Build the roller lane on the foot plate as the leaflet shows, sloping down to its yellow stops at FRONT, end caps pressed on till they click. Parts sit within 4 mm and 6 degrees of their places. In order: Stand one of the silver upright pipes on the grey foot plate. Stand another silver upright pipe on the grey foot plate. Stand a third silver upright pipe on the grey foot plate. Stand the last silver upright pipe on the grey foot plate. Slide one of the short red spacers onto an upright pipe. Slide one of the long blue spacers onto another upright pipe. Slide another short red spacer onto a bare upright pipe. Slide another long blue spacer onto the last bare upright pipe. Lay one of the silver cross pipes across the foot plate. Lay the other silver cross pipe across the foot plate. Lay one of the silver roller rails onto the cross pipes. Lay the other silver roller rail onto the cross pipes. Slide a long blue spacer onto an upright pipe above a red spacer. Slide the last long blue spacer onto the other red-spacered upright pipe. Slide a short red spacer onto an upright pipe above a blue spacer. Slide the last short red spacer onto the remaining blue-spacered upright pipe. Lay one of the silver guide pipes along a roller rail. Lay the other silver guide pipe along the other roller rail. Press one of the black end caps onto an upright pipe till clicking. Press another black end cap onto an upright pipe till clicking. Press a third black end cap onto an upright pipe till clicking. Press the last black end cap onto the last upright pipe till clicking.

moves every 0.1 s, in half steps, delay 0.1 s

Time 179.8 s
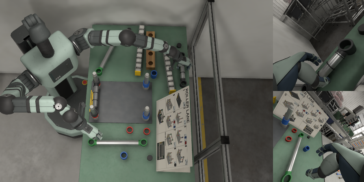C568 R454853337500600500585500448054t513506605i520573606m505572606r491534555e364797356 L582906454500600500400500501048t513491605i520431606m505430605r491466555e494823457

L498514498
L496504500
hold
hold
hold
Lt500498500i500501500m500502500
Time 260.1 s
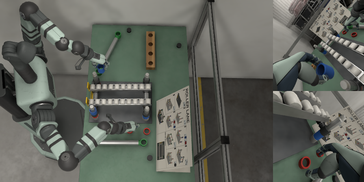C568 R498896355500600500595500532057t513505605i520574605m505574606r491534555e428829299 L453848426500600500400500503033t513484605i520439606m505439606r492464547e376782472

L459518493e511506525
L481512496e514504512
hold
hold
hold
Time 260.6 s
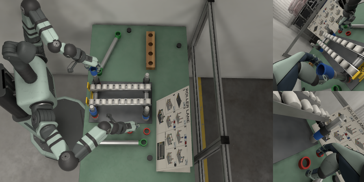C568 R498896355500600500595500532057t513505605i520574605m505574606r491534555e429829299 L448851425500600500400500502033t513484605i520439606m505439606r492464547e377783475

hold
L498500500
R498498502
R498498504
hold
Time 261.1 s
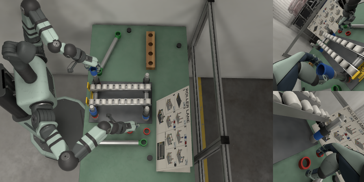C568 R498896355500600500595500531057t513505605i520574605m505574606r491534555e429828300 L448851425500600500400500502033t513484605i520439606m505439606r492464547e377783475

R498498502
hold
Li498508498
L496500502
L496502504
L496504504e514506512
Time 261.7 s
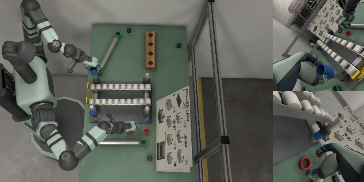C568 R498896355500600500595500532057t513505605i520574605m505574606r491534555e429828300 L448851425500600500400500502033t512485605i519440606m505439606r492464547e377783475

L496506504e520510516
L496508504498500498500e518508514
L498512504e517506510
L496514502500500500500e521506506
L496516500e521508506
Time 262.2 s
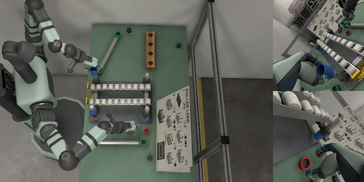C568 R498896355500600500595500532057t513505605i520574605m505574606r491534555e429828300 L448854426500600499400500502033t512485605i519440606m505439606r492464547e382785479

L496518500e521510506
L496522502e523510507
L496526502e527512507
L498532500e533514504
L498542500e534514500
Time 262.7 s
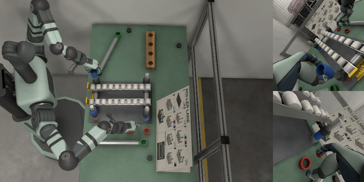C568 R498896355500600500595500532057t513505605i520574605m505574606r491534555e429829300 L448861426500600499400500502033t512485605i519440606m505439606r492464547e388788480

L496550500
L496554500
L498550500
L498542502
L496532502
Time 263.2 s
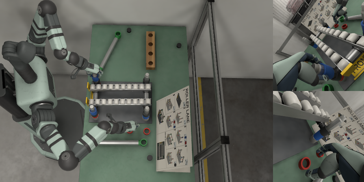C568 R498896355500600500595500532057t513505605i520574605m505574606r491534555e429828300 L448874426500600499400500502033t512485605i519440606m505439606r492464547e396791478

L496524502
L496514502
L496508502
hold
hold
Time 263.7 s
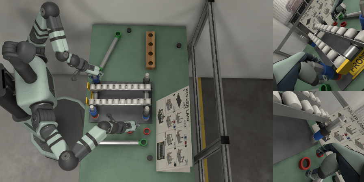C568 R498896355500600500595500532057t513505605i520574605m505574606r491534555e429828300 L447878426500600499400500502033t512485605i519440606m505439606r492464547e398792477

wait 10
Lt500485497i500507498
hold
hold
hold
hold
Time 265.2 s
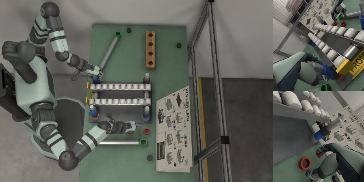C568 R498896355500600500595500532057t513505605i520574605m505574606r491534555e429828300 L447878426500600499400500502033t512485605i520440605m505439606r492464547e398792477

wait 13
Lt502485497
hold
hold
hold
L498500500
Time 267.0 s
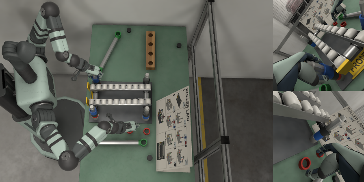C568 R498896355500600500595500532057t513505605i520574605m505574606r491534555e429828300 L447878426500600499400500502033t512485605i520440605m505439606r492464547e398792477

hold
hold
R498504502
R498512502
R498528502
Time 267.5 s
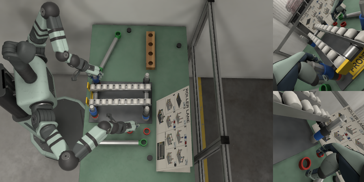C568 R498897355500600500595500532057t513505605i520574605m505574606r491534555e429829300 L447878426500600499400500502033t512485605i520440605m505439606r492464547e398792477

R498540502500498498500
R498544502
R498540500
R498530500
R498520502
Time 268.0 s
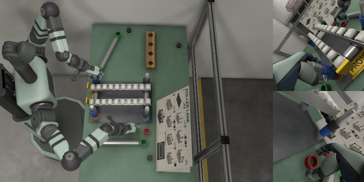C568 R498908355501600500595500532057t513505605i520574605m505574606r491534555e431833300 L447878426500600499400500502033t512485605i520440605m505439606r492464547e398792477

hold
hold
R496498502
hold
hold
R498498500
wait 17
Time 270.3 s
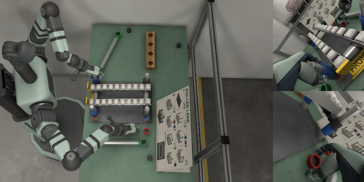C568 R498909355501600500595499532057t513505605i520574605m505574606r491534555e432833300 L447878426500600499400500502033t512485605i520440605m505439606r492464547e398792477

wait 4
Rt500502500i500498500m500498500 Lt502488498i499505500m500506499
Rt500505500i500495500m500495500 Lt501496500i500502500m500502500
Rt500509500i500491500m500492500 Lt500501500i500499500m500499500
Rt500511500i500490500m500490500
Rt500511500i500489500m500489500 Lt500501500m500499500
Rt500510500i500489500m500488500 Li500499500m500499500
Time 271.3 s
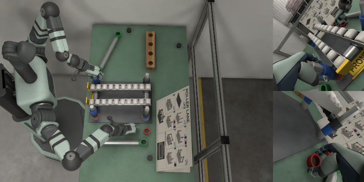C568 R498909355501600500595499532036t513515605i520563605m505563606r491534555e432833300 L447878426500600499400500502036t513487605i520438605m505437606r492464547e398792477

Rt500498500i500499500 Lt500503500i500497500m500497500
Rt500505499i499499499m500499499 Lt500506500i500493500m500493500r500501502
Rt501512498i499497499m500498498r500500498 Lt500508500i500490500m500491500r500502505
Rt501514498m500499498 Lt500505500r500502506
Ri500494499m500495498r500500497 Lr500502506
